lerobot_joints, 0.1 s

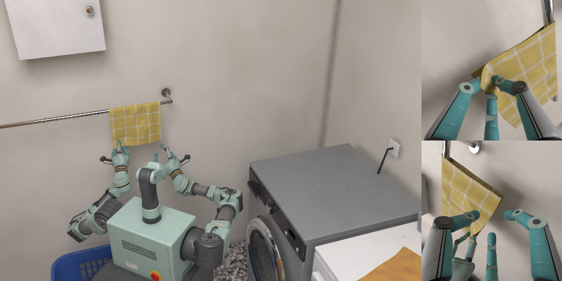R joints 81 -8 -97 75 -42 -43 -36, 569 329 934, 50 81 31, 16 26 -95, 50, tips 0 -33 146, 29 17 146, -29 17 146. L joints 9 48 6 134 -10 -78 -102, 481 519 974, 73 59 34, -26 -22 94, 0, tips 0 8 148, 4 -5 147, -6 -4 148. Torso joints 143. Camera -933 -770 2064, 76 42 -50, 47 -88 -2
{"right_j1.pos": 80.9, "right_j2.pos": -8.3, "right_j3.pos": -97.4, "right_j4.pos": 75.2, "right_j5.pos": -41.6, "right_j6.pos": -42.8, "right_j7.pos": -36.3, "right_grip.pos": 35, "right_thumb_x.pos": 0.0, "right_thumb_y.pos": -32.8, "right_thumb_z.pos": 146.3, "right_index_x.pos": 28.8, "right_index_y.pos": 16.6, "right_index_z.pos": 146.4, "right_middle_x.pos": -28.5, "right_middle_y.pos": 16.7, "right_middle_z.pos": 146.4, "left_j1.pos": 9.0, "left_j2.pos": 47.6, "left_j3.pos": 5.8, "left_j4.pos": 133.7, "left_j5.pos": -9.8, "left_j6.pos": -78.2, "left_j7.pos": -102.5, "left_grip.pos": 0, "left_thumb_x.pos": 0.0, "left_thumb_y.pos": 8.0, "left_thumb_z.pos": 148.1, "left_index_x.pos": 3.8, "left_index_y.pos": -4.9, "left_index_z.pos": 147.4, "left_middle_x.pos": -5.9, "left_middle_y.pos": -3.9, "left_middle_z.pos": 148.4, "t1.pos": 143.0}

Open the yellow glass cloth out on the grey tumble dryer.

{"right_j1.pos": 80.9, "right_j2.pos": -8.3, "right_j3.pos": -97.4, "right_j4.pos": 75.2, "right_j5.pos": -41.6, "right_j6.pos": -42.8, "right_j7.pos": -36.3, "right_grip.pos": 35, "right_thumb_x.pos": 0.0, "right_thumb_y.pos": -33.1, "right_thumb_z.pos": 146.6, "right_index_x.pos": 28.4, "right_index_y.pos": 16.7, "right_index_z.pos": 146.6, "right_middle_x.pos": -28.3, "right_middle_y.pos": 16.9, "right_middle_z.pos": 146.9, "left_j1.pos": 9.0, "left_j2.pos": 47.6, "left_j3.pos": 5.8, "left_j4.pos": 133.7, "left_j5.pos": -9.8, "left_j6.pos": -78.2, "left_j7.pos": -102.5, "left_grip.pos": 29, "left_thumb_x.pos": 0.0, "left_thumb_y.pos": -21.9, "left_thumb_z.pos": 128.2, "left_index_x.pos": -27.9, "left_index_y.pos": 15.5, "left_index_z.pos": 117.0, "left_middle_x.pos": 28.1, "left_middle_y.pos": 16.4, "left_middle_z.pos": 116.6, "t1.pos": 143.0}
